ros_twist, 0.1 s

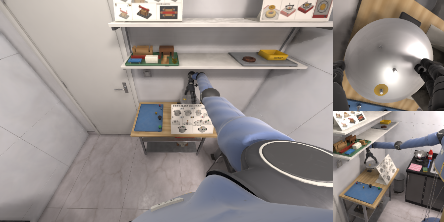R 908 -712 177, -14 0 -99, -98 10 14, 152, tips 0 -104 170, 15 82 179, -15 86 178. Base. Head -26 44. Camera 134 -46 952, 64 -31 -70, -44 -90 0

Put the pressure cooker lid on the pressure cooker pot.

twist: {linear: {x: -0.022, y: 0.004, z: -0.014}, angular: {x: -0.09, y: -0.07, z: 0.00}}
gripper: {position: 0.150}
thumb: {thumb_x: 0.000, thumb_y: 0.000, thumb_z: 0.000}
index: {index_x: 0.000, index_y: 0.000, index_z: 0.000}
middle: {middle_x: 0.000, middle_y: 0.000, middle_z: 0.000}
cmd_vel: {linear: {x: 0.000, y: 0.000}, angular: {z: 0.00}}
head: {pan: 0.00, tilt: 0.00}
